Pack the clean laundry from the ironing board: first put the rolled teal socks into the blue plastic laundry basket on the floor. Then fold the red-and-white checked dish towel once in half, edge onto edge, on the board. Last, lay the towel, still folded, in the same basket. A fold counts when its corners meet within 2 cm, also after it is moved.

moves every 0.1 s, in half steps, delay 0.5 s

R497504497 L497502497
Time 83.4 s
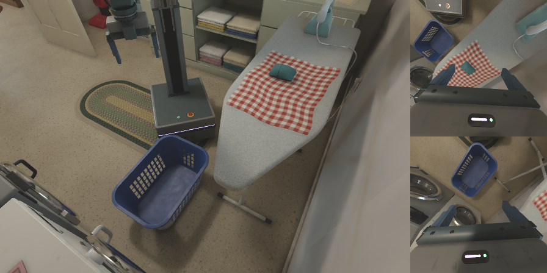C551 R444601413500600500597500525110e415580491 L579569487500600500597500525110e572445542

hold
L500500497500498500500
L502500499501496502500
L503496503500494503500
L504494505498492504500
L505490509498490507500
L507488512498486507500
L507488515498484510500
L507488518497482513500
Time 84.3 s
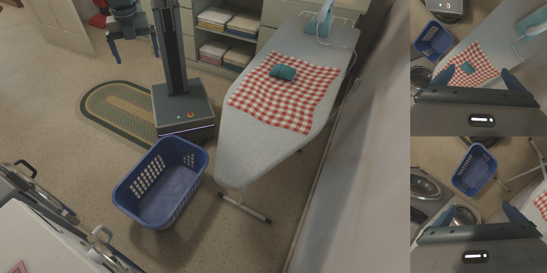C551 R443601413500600500597500525110e415580491 L579568487499600500596501527110e573445543

L506486521497480513500
L505486522497480515500
L502486522497478518500
L499486521495478519500
L496488521496478521500
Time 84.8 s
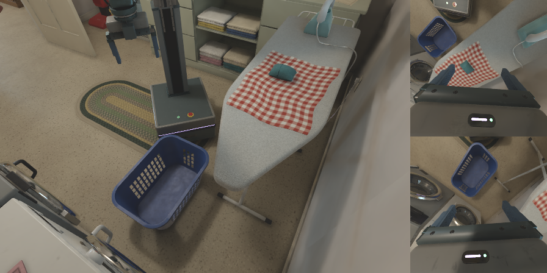C551 R443601413500600500597500525110e415580491 L581566491494600497593507536110e577446551

L496490521496478521500
L497492518496480521500
L503496513494482521500
L512500506491482518500
L527508498489484512500
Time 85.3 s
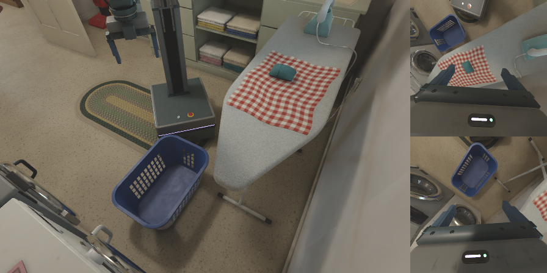C551 R443601413500600500597500525110e415580491 L582562497482598492585520550110e586453568

L543516493488486504500
L561526489487488500500
L575538485486486493500
L586548482486484489500
L598558477487480485500e501726558
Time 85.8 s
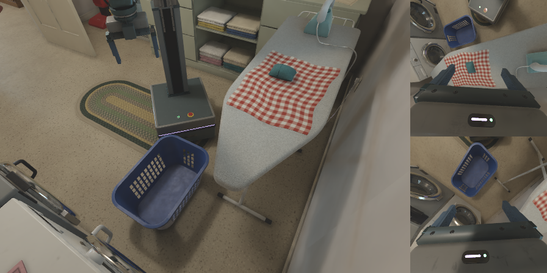C551 R443601413500600500597500525110e415580491 L583560501469594484572535560110e595467587

L591570475493484485500
L580582471496484485500
L569588467500482487500
L559592468501480486500
L545594466504480489500
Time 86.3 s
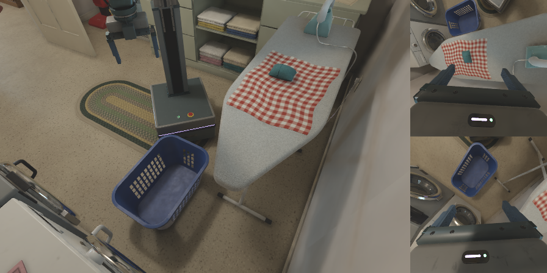C551 R443601413500600500597500525110e415580491 L598567501474592471566539564110e599491600

L531598462505480491500
L519600456508482494500
L505600452509484495500
L490598444512484496500
L475592438513486497500
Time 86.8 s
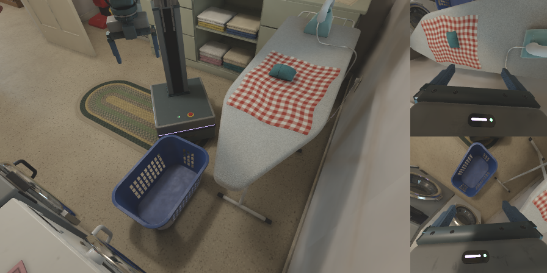C551 R444601413500600500597500525110e415580491 L615584497487593466561535572110e595538600

L460584432513488497500
L447576429514490499500
L438568427514492499500
L432558426516494497500
L426548426516496497500
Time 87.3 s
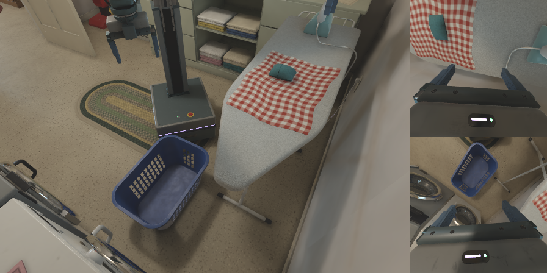C551 R444601413500600500597500525110e415580491 L617605487495595470552528581110e584563585

L424540425514498499500
L421532428514500499500
L422524432514500499500
L423516437514500499500
L426510441512500498500
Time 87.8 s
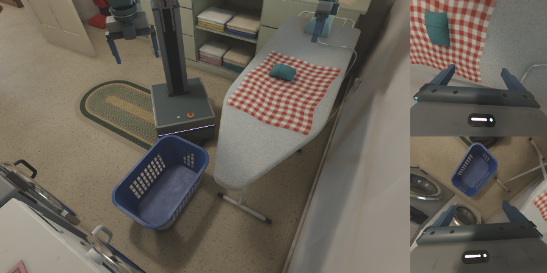C551 R443601413500600500597500525110e415580491 L605621472497598481547518587110e568579563

L430506446510502500500
L436502454509502498500
L445500457509502498500
L451498465507502496500
L460498470506502498500
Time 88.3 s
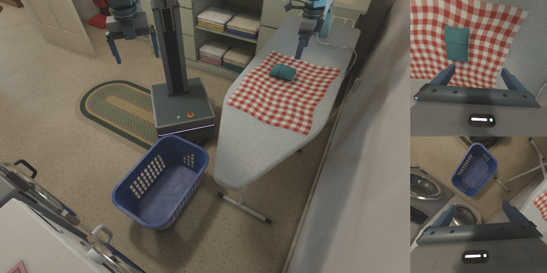C551 R443601413500600500597500525110e415580491 L588626457498600492546508588110e552583543

L468500477504502499500
L478500482
L487500490
hold
hold
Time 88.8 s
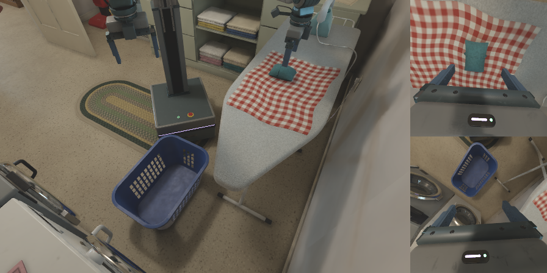C551 R443601413500600500597500525110e415580491 L575626448500600498548502588110e541583531

hold
hold
hold
L499504496
L498506494
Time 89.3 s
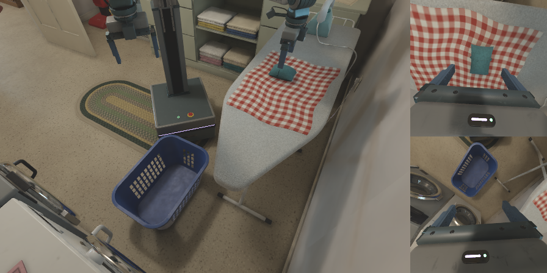C551 R443601413500600500597500525110e415580491 L572625446500600500548501588110e537582527

L498506494
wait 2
L499510498502500499490
L503538500502502499500
L507568505502504499500
L508578504
L504572502
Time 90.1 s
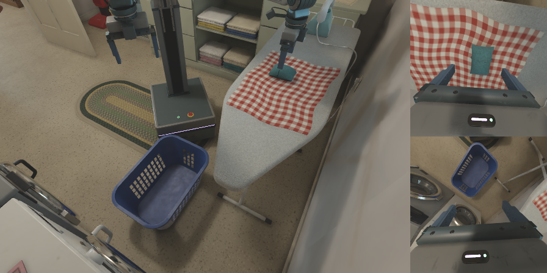C551 R443601413500600500597500525110e415580491 L572626445500600500548501588110e537582527

L502564499
L499558498
L499540498
L499522496
L500508497
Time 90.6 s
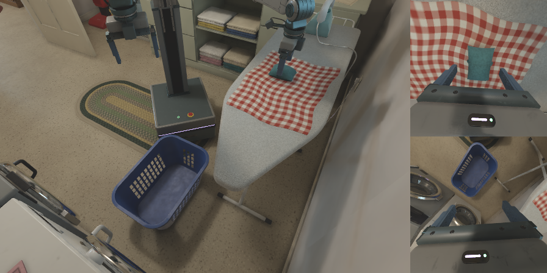C551 R443601413500600500597500525110e415580491 L573636446500600500550500587100e537583528

L500504497500500500460
L500502497500500500460
L499502498500500500460
hold
hold
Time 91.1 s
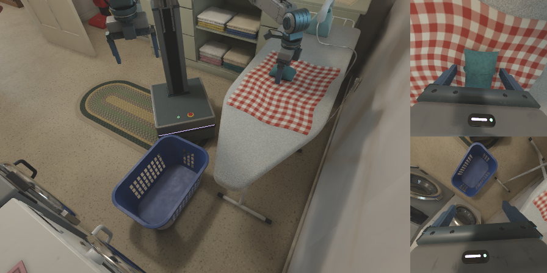C551 R443601413500600500597500525110e415580491 L573645446500600500550500587100e536583527

L499504496500500500460
L499504496502500499460
hold
hold
L497504497500500500500
hold
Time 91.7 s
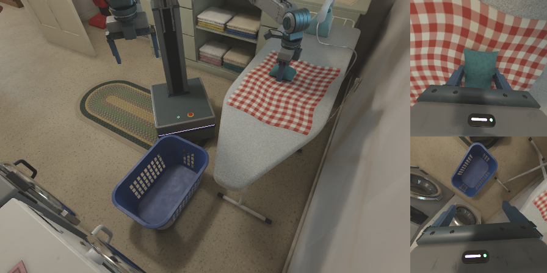C551 R443601413500600500597500525110e415580491 L573645447500600500550500587064e536583527

L499502498
hold
hold
hold
R517492483498492488494 L499466496
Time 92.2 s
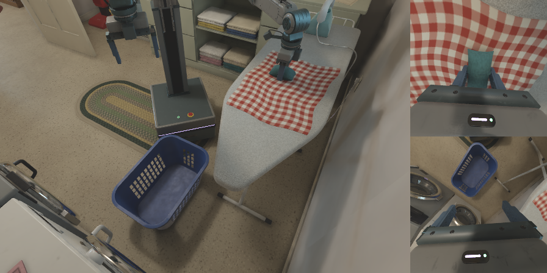C551 R443601413500600500597500525110e415580491 L573645446500600501550499587046e536583527

R536480471495484475487 L495432494498498501500
R550470460495478465500 L473414483496494508500
R552470460494476464481 L444424473495488517500
R551468458494476464500 L414442454495480525500
R552470460494474464493 L392458444491476530500
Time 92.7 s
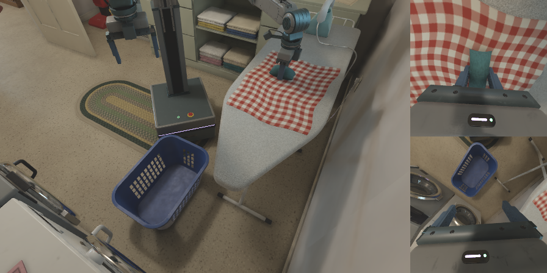C551 R444601413500600500597500525110e415580491 L573645447500600500550499587040e536583527

R551468458494474464500 L381468437491472533500
R552468460494476464494 L378470437489472534500
R552466460494476464500 L378468437489472534500
R551466464495478465500 L378468437489472534500
R534478475495484475500 L378468437489472534500
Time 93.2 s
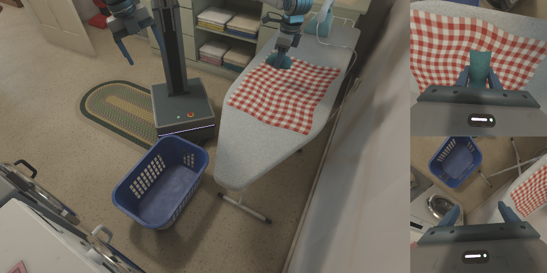C551 R455594405525597497588478541084e413576485 L563628441490599496542507591040e535582526

R516490485 L380468435489472534500
L380468435488472536500
L382466434488472536500
L382466434489472534500
L382466434489472534500
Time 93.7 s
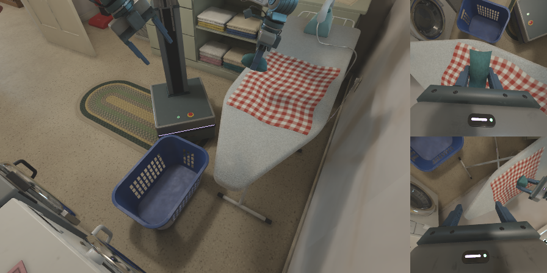C551 R466586397550587501571459558078e411568477 L536621428467593484518522596040e526582521

L382466434489472534500
L383466436488472533500
L384466434488472533500
L384464434488472533500
L384464434489472534500
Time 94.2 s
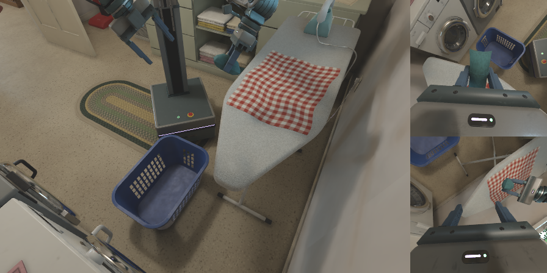C551 R467585396552585501568458560078e411567476 L510613414449580468490531594040e515582517

L393468438490472532500
L425478455493480523500
hold
L491500492498498504500
hold
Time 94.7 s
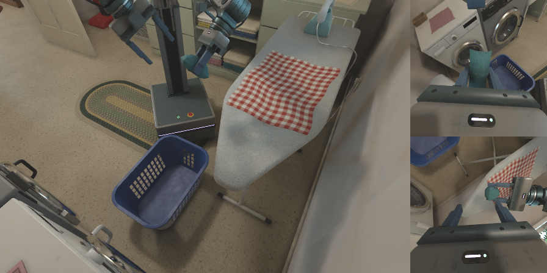C551 R467585396552585501568458559078e411567476 L484604400440562450462533586040e502581515

hold
hold
hold
R496506495 L496506495
R495508494
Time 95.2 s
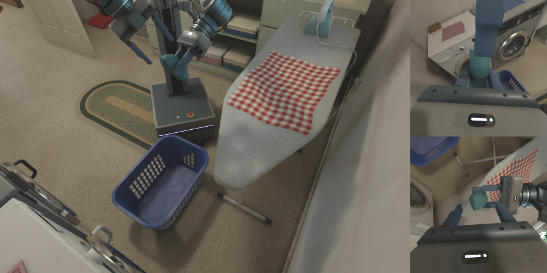C551 R467585396552585501568458559078e411567476 L472600394438552441449530580040e493580514

R496510493
L499504496
hold
hold
R514526499
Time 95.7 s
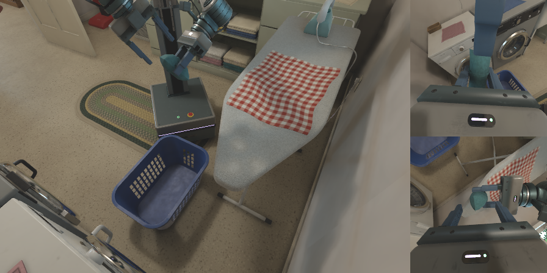C551 R467585396552585501568458559078e411567476 L472600394438552441449531581040e493580514

R528548500
R541566503
R542570501
R544570500
R540566501
R526548500500498500500
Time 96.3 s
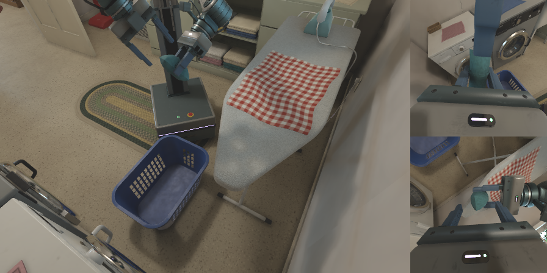C551 R467586396552585500568458559078e411567476 L472600394438552441449531580040e493580513

hold
hold
R499504496502500499460
R499504496502500499460
R499504496500500500460
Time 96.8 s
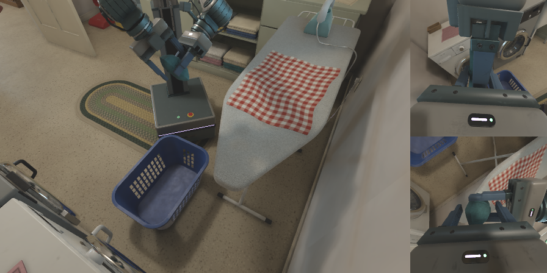C551 R477600397552585501568457559078e416568478 L472600394438552441449531580040e493580513

R499504496500500500460
R499504496500500500467
hold
L499504496502498499540
R499504496500502503500 L499506496502498496540
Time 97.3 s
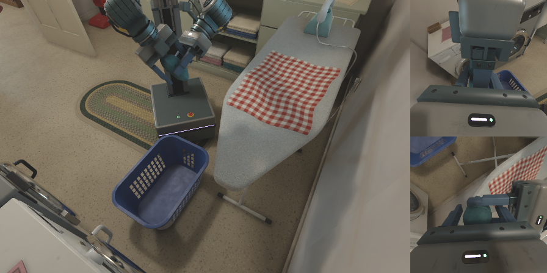C551 R478603397553585502568457560070e417567478 L472600394438552441449531580040e493580513

L499506496502498496540
L499506496500498497540
L499504496500498497540
L499504496502498499526
hold
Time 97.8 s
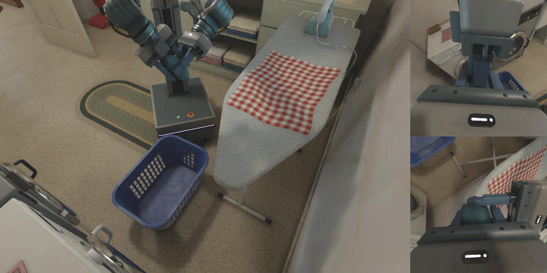C551 R479603397554584502567456560051e416567478 L472600394437551442450530581041e494580513

hold
hold
hold
hold
hold
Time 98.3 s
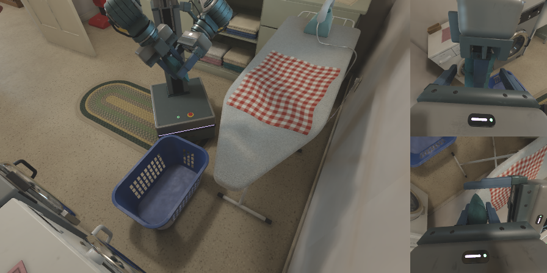C551 R479603397553585502568457560033e417567478 L472600394438552441449531581100e493580514

R500502497
L500504497
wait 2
R473464496 L499504496
R448434496498502501500
R423448504498504507500
R414500518499508514500 L498504504499500498491
R419560527498510520500 L510506538497498500500
R430598531498512523500 L524508576496498501483
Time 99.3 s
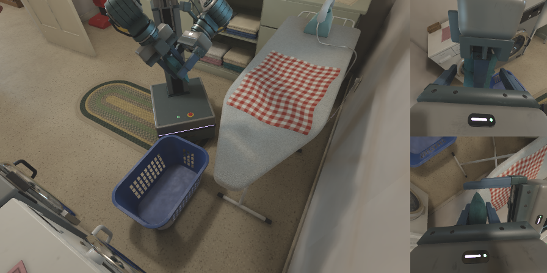C551 R479603397552585502568457560034e417567478 L473600394438552441449530581100e493580513

R438620535499512524500 L535508606493498501500
R441624538499514524500 L536506617493500501492
R439626537496514524500 L532506621492502499500
R438628535496512524500 L526504621493502498492
R437626533496512524500 L521502620493502498500
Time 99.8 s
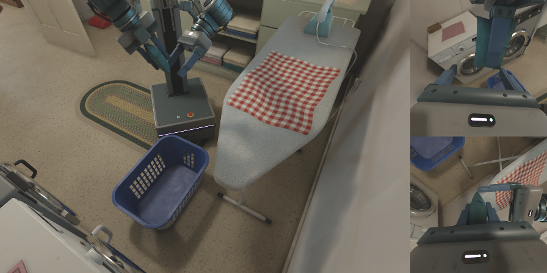C551 R464597399547588498573463557034e411574482 L473600396438552441449531580091e493582515

R438626535497512525500 L518498620495502497493
R438626535497514525500 L519496621493504495500
R439624537499514524500 L515494617495506494500
R439624537498514523500 L509498581
R439624537496512524500 L502500537
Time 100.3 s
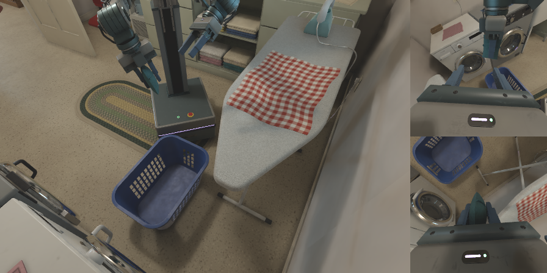C551 R451624408530595492584478550034e407587496 L481601421439549437448536578067e492597539

R439626537497512525500
R438624535497512525500
R438624535499514524500 L498506494500500500500
R438622538496514524500
R439622539496512524500
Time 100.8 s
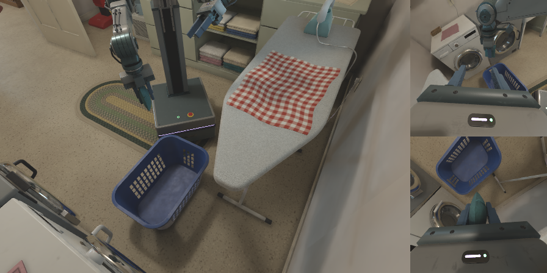C551 R438650417511599489591495541034e404594507 L485600447440548437451541577060e493605561

R441620538496512524500
R441622538498512523500
R444618533498512523500 L499504496
R461584522
R482546510
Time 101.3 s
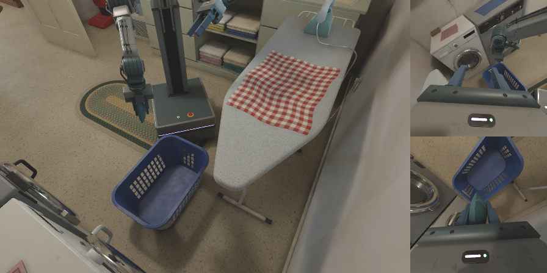C551 R424677425491599487594513532034e401597512 L485600448439548437452541578060e493605562

hold
hold
hold
hold
R501508494
